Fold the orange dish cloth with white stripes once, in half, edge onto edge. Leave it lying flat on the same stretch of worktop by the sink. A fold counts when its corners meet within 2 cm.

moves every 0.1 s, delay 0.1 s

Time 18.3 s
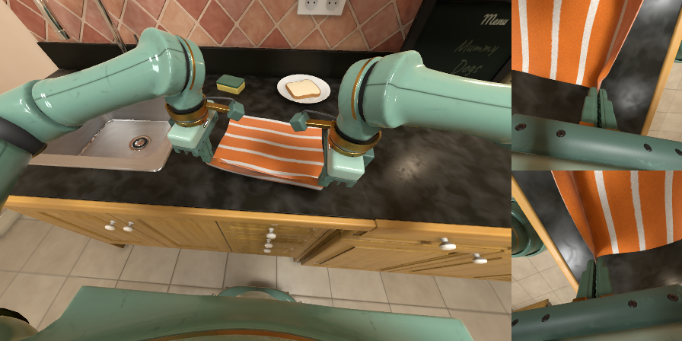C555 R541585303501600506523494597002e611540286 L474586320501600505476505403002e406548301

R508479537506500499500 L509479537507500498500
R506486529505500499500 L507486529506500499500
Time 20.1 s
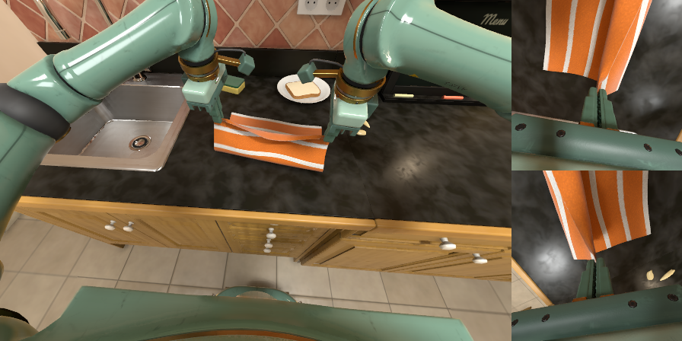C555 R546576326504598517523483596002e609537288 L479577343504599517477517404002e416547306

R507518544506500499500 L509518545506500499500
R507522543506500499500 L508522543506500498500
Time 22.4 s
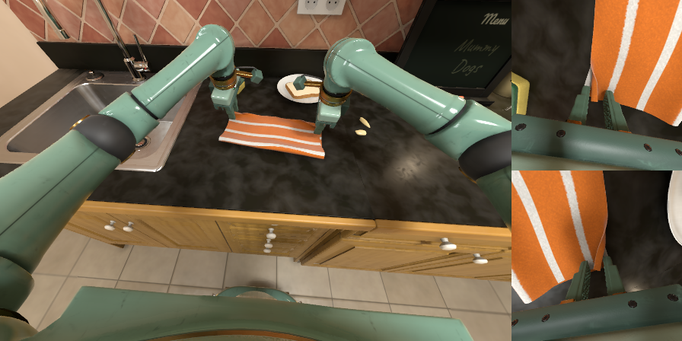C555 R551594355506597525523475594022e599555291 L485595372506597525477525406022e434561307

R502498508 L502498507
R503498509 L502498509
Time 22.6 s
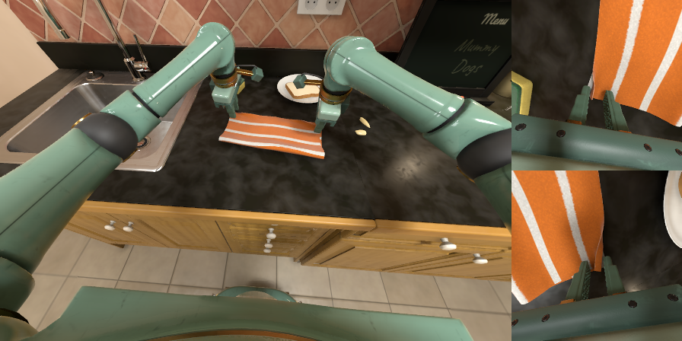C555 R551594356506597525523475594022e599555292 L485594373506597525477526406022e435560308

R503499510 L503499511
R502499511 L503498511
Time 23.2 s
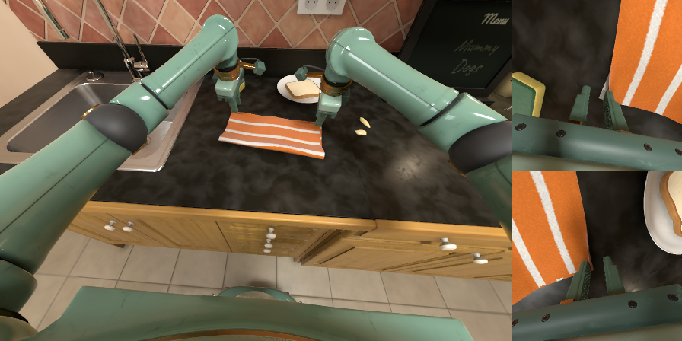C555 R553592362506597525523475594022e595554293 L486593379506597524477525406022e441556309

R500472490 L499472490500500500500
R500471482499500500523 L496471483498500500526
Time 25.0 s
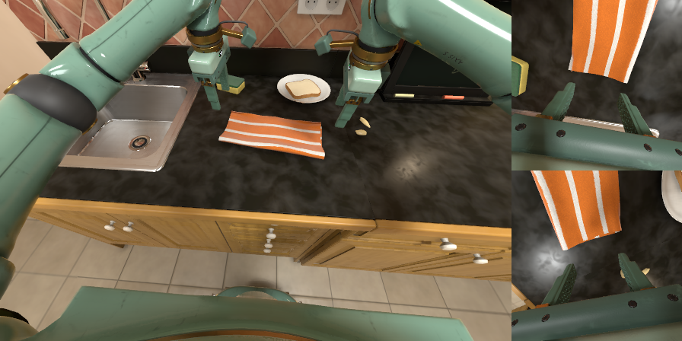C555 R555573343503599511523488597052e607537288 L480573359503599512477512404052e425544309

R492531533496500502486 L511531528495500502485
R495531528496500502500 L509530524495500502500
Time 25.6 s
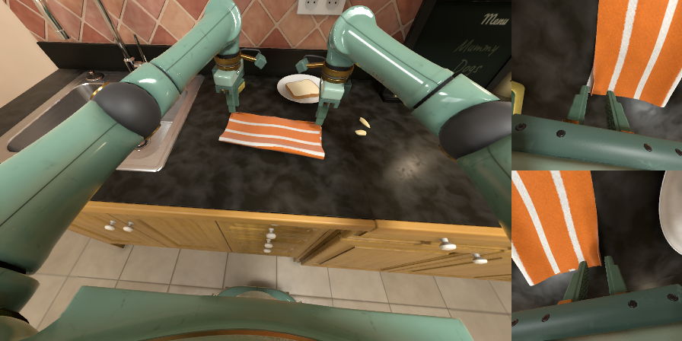C555 R551591360500600500523500597026e589548297 L485592373500600500476500403026e451548310

R501514501 L501514501
R500509499 L500509500500500500500
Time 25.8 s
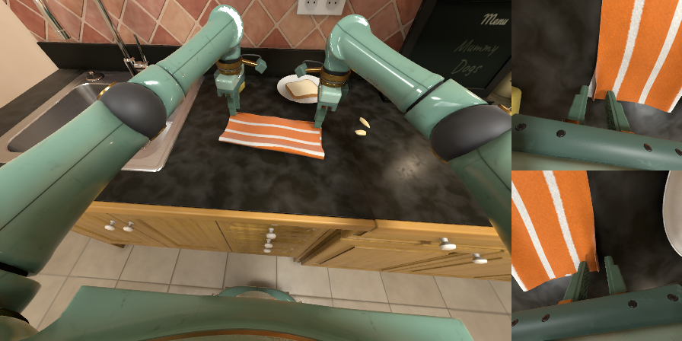C555 R552595360500600499523501597026e587550298 L485595374500600500476500403026e454548310

R499503499501500500487 L500503499500500500487
R499500497 L500500498
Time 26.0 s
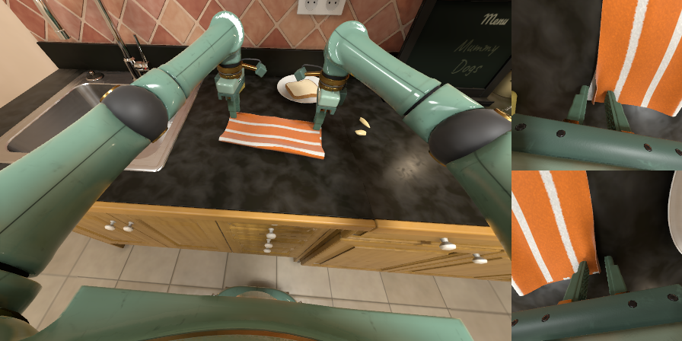C555 R552597360500600500523500597026e587551297 L485597374500600499476500403026e454549309

R499500496500500500485 L499500496500500500485
R499500495 L498500495
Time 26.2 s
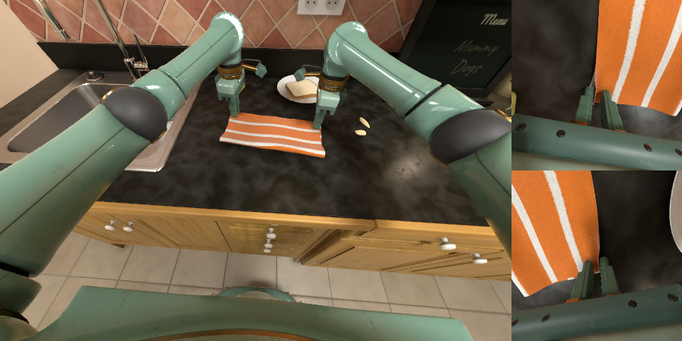C555 R551597360500600500523500597003e587551297 L485597374500600500476500403002e453549310

R500502495 L498500496
R500502496 L499500497
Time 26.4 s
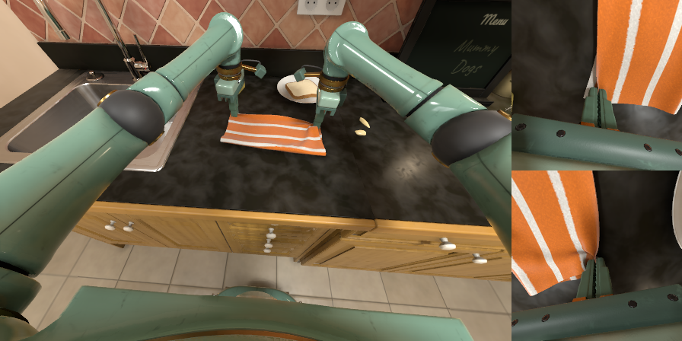C555 R551596359500600500523500597002e588551297 L485597373500600500477500403002e452551310

L500499498
R500501498
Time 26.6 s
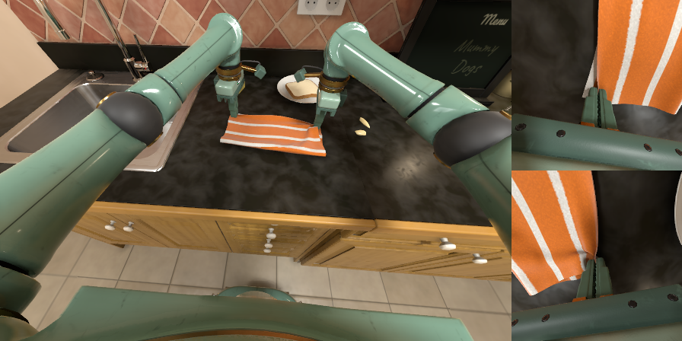C555 R551596359499600500523500597002e589552297 L485597372500600500476500403002e451551310

R500499498 L500497499
R499493496e501500500 L499491496
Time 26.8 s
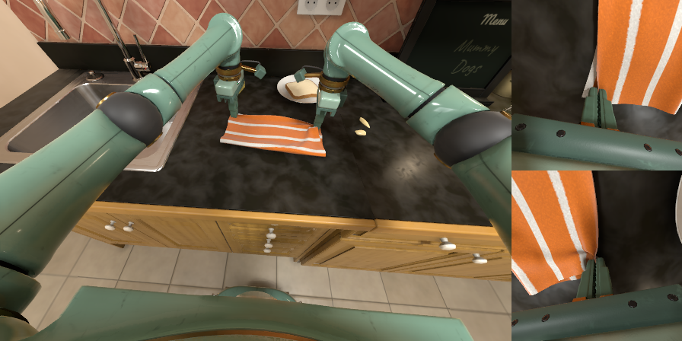C555 R551596358499600500523500597002e589552297 L485597372500600500476500403002e450552310

R498485492501500499500 L498483491501500500500
R496477486506500498500 L497477486506500499500
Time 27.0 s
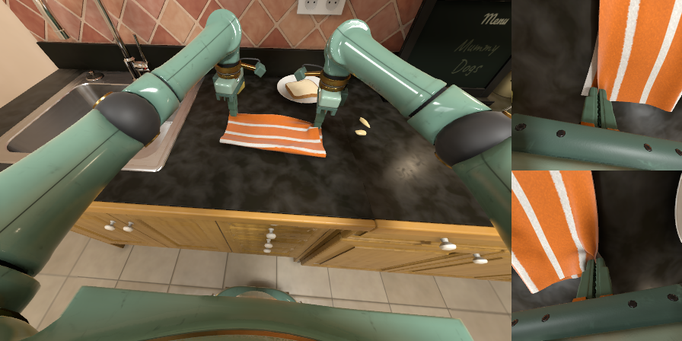C555 R551594357500600500523500597002e589551296 L485595371500600500477500403002e449551309

R496471481512500497500 L496473481512500497500
R495471477515500496500 L494473477515500496500
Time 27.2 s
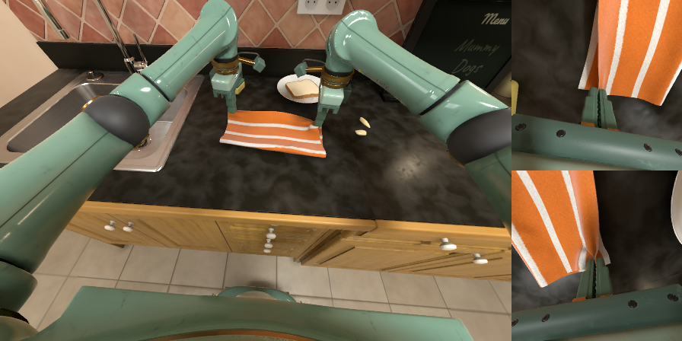C555 R550589354502600507523493597002e592550295 L484589368501600507477507403002e443553309

R494474475515500496500 L494474474515500496500
R495481479510500498500 L495481478510500497500
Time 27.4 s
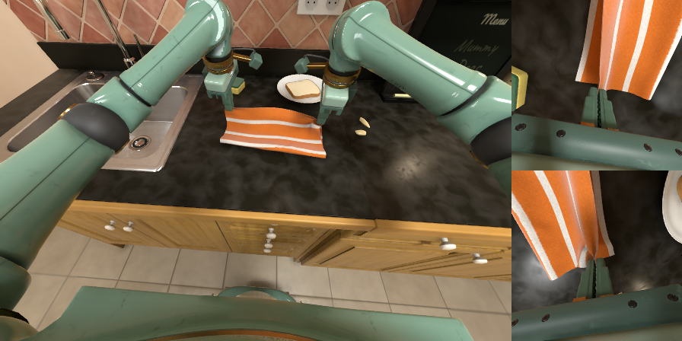C555 R549583349505598519523480595002e599548293 L483583363504598520477520405002e433556309

R497489485 L497490484
R498495492500500500500 L498496492
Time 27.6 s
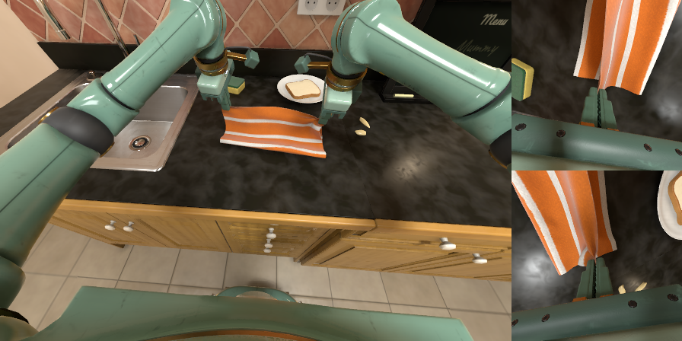C554 R548579345506597525523474594002e603545292 L482580359506596526478527406002e426556307

hold
R500499499 L500499499
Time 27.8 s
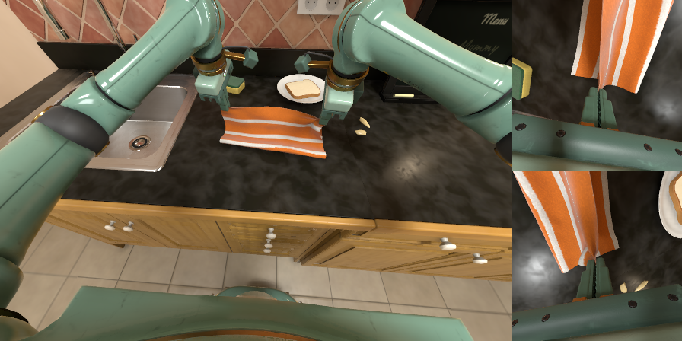C555 R548579344506597525522474594002e603544291 L481579357506597525478526406002e424556307

hold
hold
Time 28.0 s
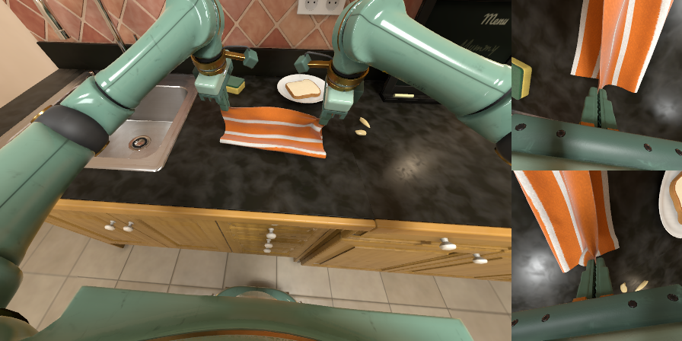C555 R548579344506597525522474594002e603544291 L481579357506597525478526406002e424555307

hold
hold
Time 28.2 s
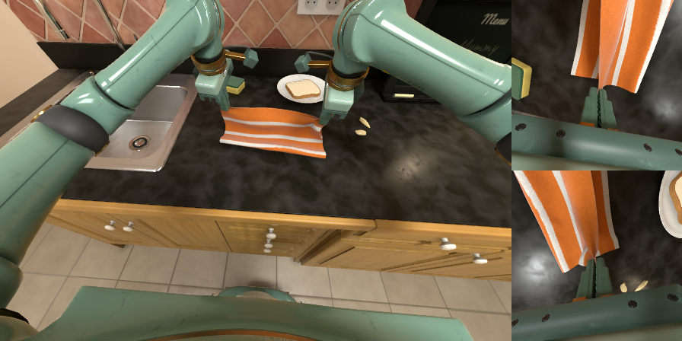C555 R548579344506597525522474594002e603544291 L481579357506597525478526406002e424555307

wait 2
R502504507 L503504513
R505510516 L506509526
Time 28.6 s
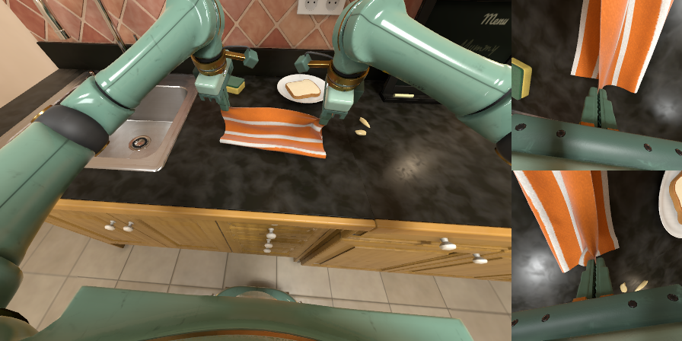C555 R548579344506597525522474594002e603544291 L482579358506597525478526406002e424555307

R507516523 L508515530
R508518525 L507518528
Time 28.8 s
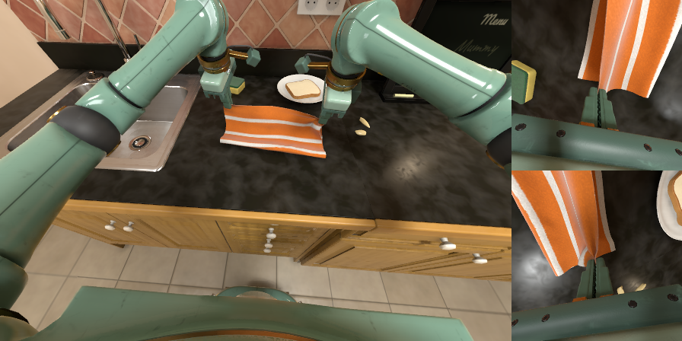C555 R549582348506597524522475594002e602546291 L483582365506597524477525406002e429556308

R507517522 L506518523
R506515518 L504516519
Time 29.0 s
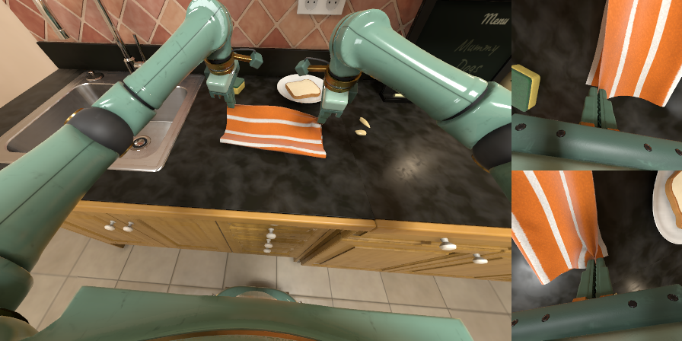C555 R551586354506597524523475594002e600549292 L484586370506597524477524406002e434558308

R504513512 L503513513
R502512506 L502512507
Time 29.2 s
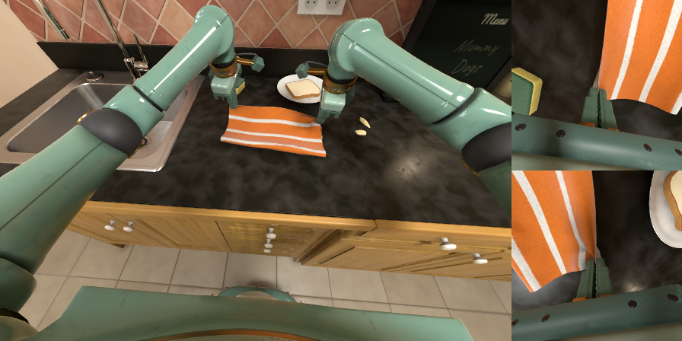C555 R552589357506597524523475594002e598552293 L485590374506597524477525406002e438558308

R501512502 L501512502
R500512500 L500512500
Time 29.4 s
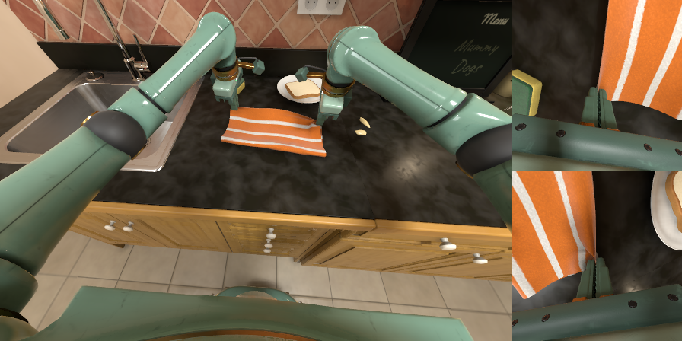C555 R552592358506597525522475594002e598553293 L486592375506597525477525406002e439559308

R500507500 L499507499
L499502499
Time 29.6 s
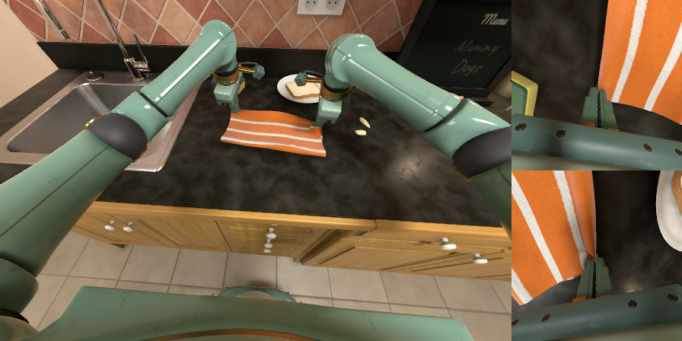C555 R552594358506597525522474594002e597555292 L486595375506597525478525406002e439561308

hold
hold
R500500500500500500516 L501499501500500500516
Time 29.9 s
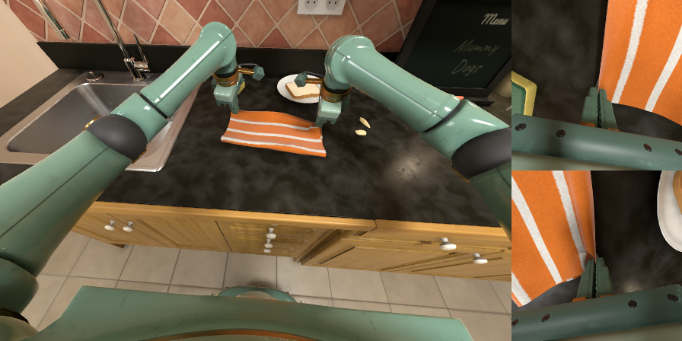C555 R552595359506597525522474594002e597555292 L486595375506597525478526406002e439561308

R500499501500500500520 L501499502500500500520
R501498503 L501498503
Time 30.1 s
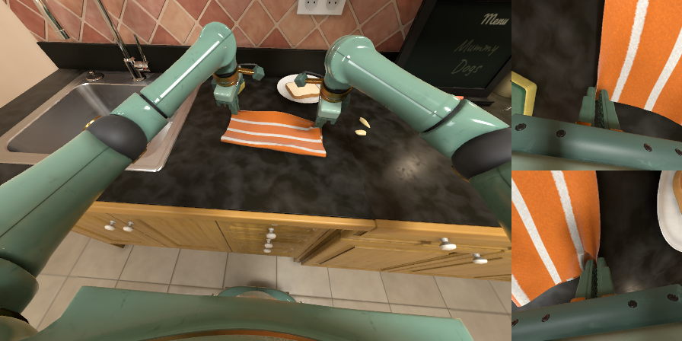C555 R552595359506597525522474594018e597555292 L486595375506597525478525406018e439561308

R501496505 L501495504
R501487503e497496502 L500486503
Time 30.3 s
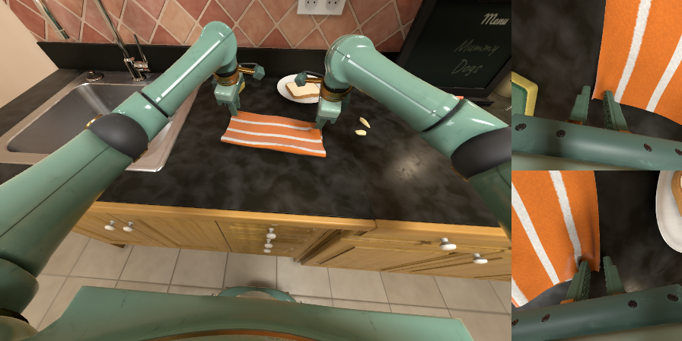C555 R552594359506597525522475594022e597555292 L486595376506597525478525406022e440560308

R500476498500500500515 L500477499500500500515
R500471490 L498472490
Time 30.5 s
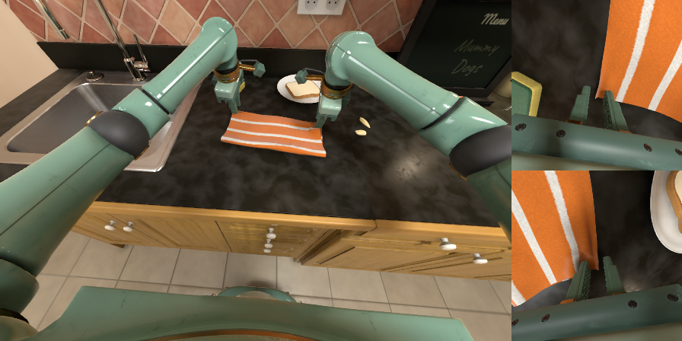C555 R553592360506597525523475594022e596555293 L486593377506597525478525406022e441559308

R501471483499500500519 L496471482499500501519
R502470475497500500500 L494470475497500501500
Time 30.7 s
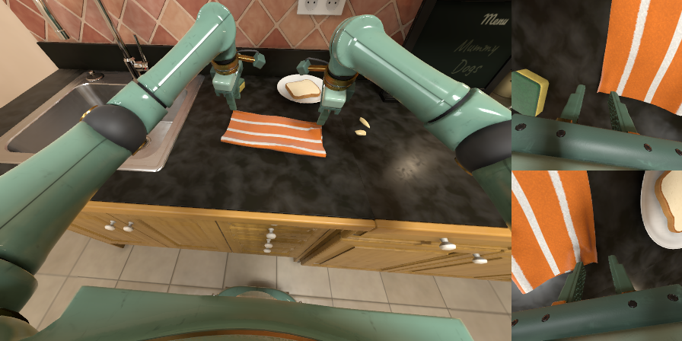C555 R553586359506597525522475594037e597551293 L486587375506597525478526406037e440557309

R504469467496500501519 L492469468496500501519
R506470461497500501500 L488471462
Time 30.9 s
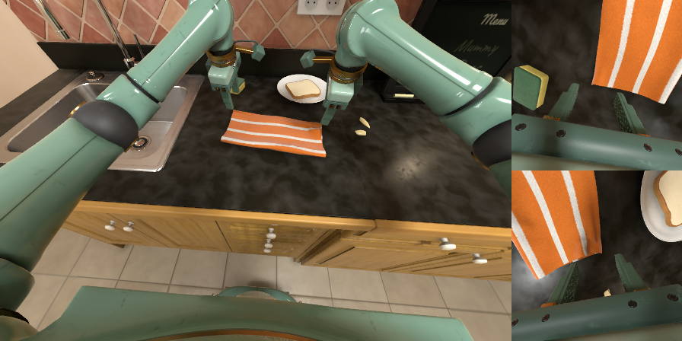C555 R553580354506597523522476594056e600547292 L485580370506597523477524406056e436554309

R508472456497500501515 L485473457497500501515
R509477454496500500500 L483478455496500501500
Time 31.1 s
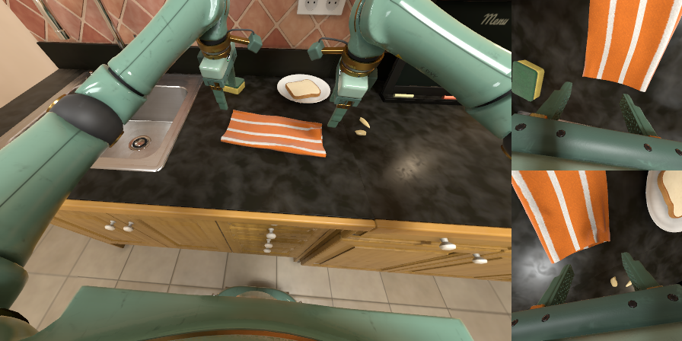C555 R554573346505597522523478595075e606541289 L482574363505597522477523405075e430551309

R510483457496500500500 L483484459495500501500
R506491473 L489491475
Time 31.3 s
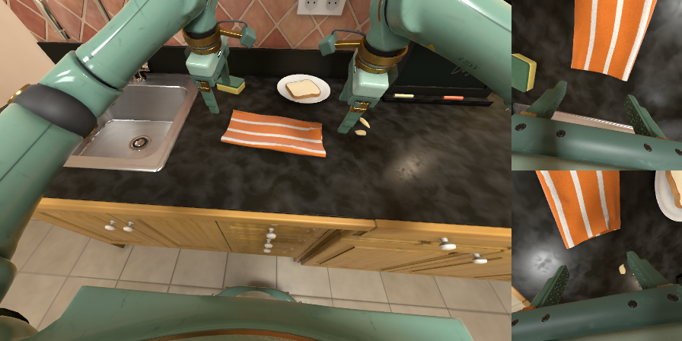C555 R556568336504598520522479595090e611536286 L479569353505598521477521405090e422546308

L496497491
R501500499
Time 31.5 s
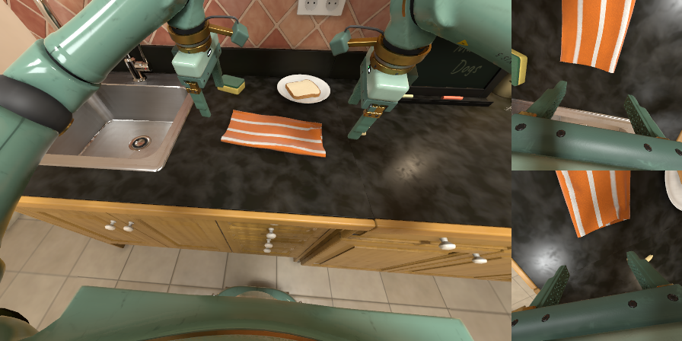C554 R558566330504598519522481595090e615533283 L476566348504598519477519405090e417543307

hold
R500499499 L500499498
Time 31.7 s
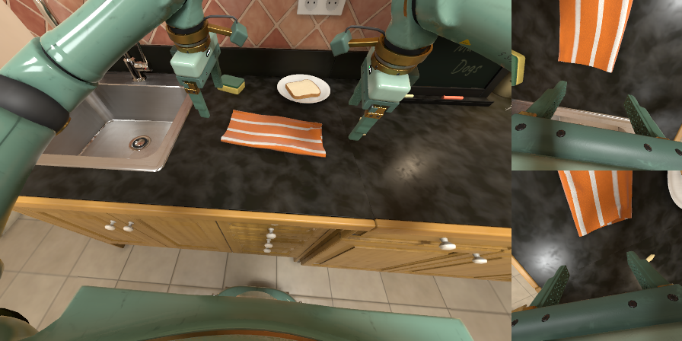C555 R558566329504598518522481596090e615533282 L476566347504598518477518404090e416542306

hold
hold
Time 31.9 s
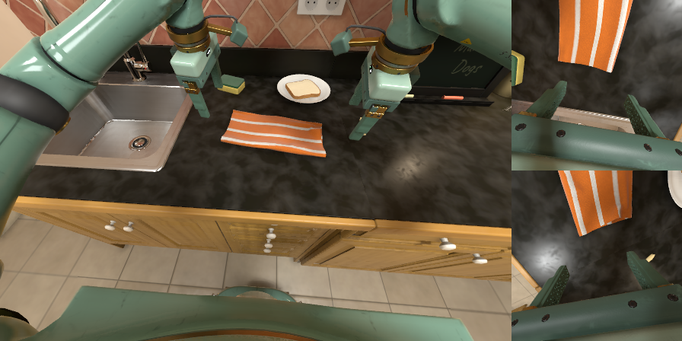C555 R558566329504598518523482596090e615533282 L476566347504598518477518404090e416542306

hold
hold
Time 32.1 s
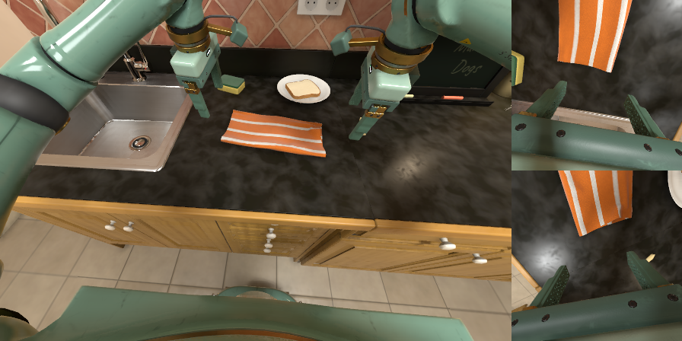C555 R558566329504598518523482596090e615533282 L476566347504598517477518404090e416542306

hold
hold
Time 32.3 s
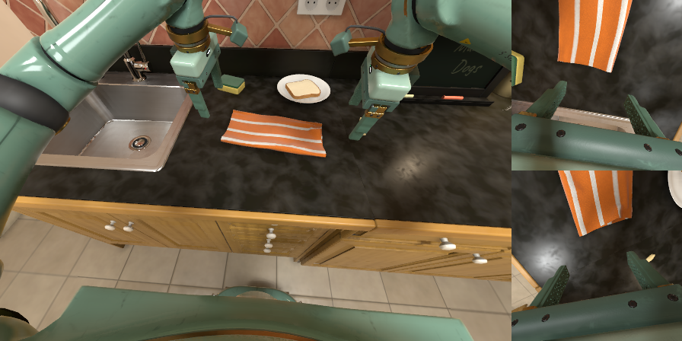C555 R558566329504598518523482596090e615533282 L476566347504598517477518404090e416542306

hold
hold
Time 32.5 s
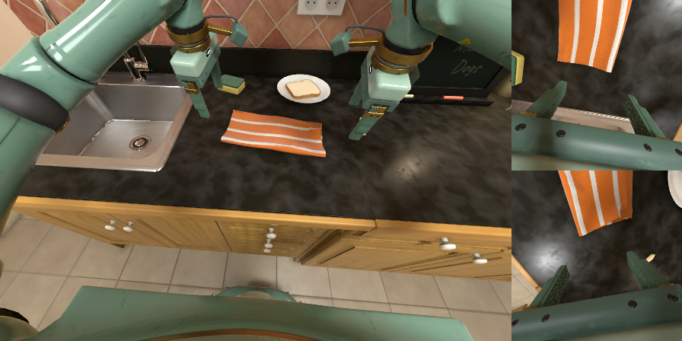C555 R558566329504598518523482596090e615533283 L476566347504598517477518404090e416542306

hold
hold
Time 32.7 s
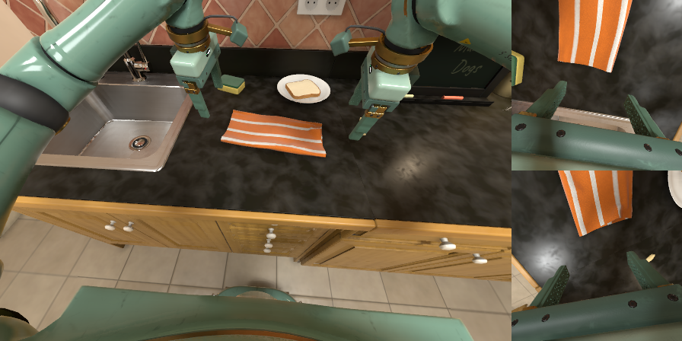C555 R558566329504598518523482596090e615533283 L476566347504598517477518404090e416542306

hold
hold
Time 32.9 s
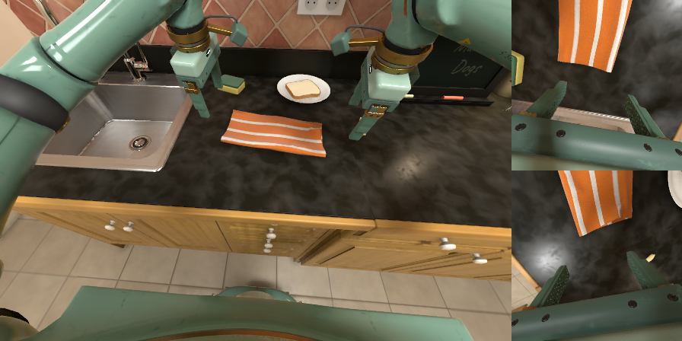C555 R558566329504598518523482596090e615533283 L476566347504598517477518404090e416542306

done
